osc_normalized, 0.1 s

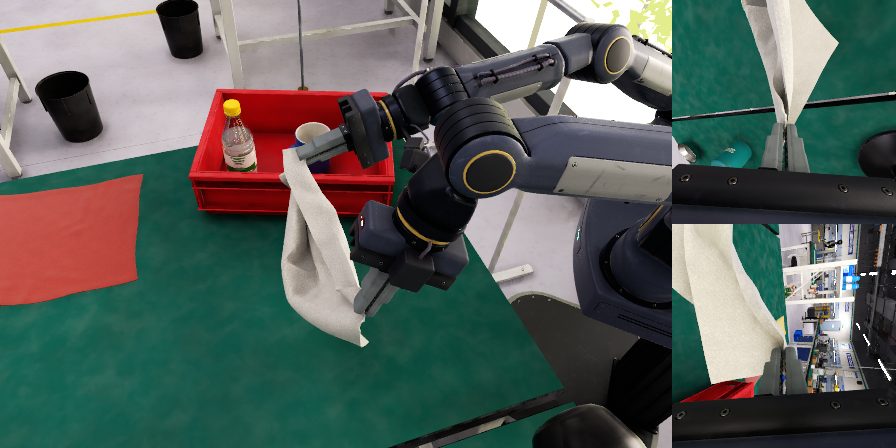R 628 404 288, 68 68 -28, 20 19 96, 3. L 431 611 305, 29 29 -91, -85 -36 -38, 2. Camera 323 910 791, 30 -60 -75, -89 -46 1

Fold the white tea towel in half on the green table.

[-0.012, -0.002, -0.008, 0.009, 0.010, 0.000, 0.89, 0.000, -0.003, 0.010, 0.000, 0.000, 0.000, 0.93]
